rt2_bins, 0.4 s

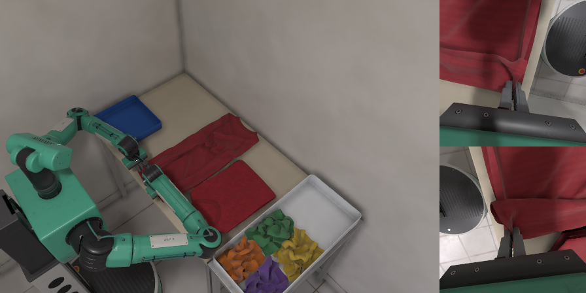R 446 -48 47, 12 0 -99, 99 0 12, 4. L 446 159 49, 12 0 -99, -99 0 -12, 5. Base. Camera 95 -884 1543, 39 47 -79, 77 -64 0

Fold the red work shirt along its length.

0 125 128 130 128 129 128 250 125 128 130 128 127 128 249 69 128 128
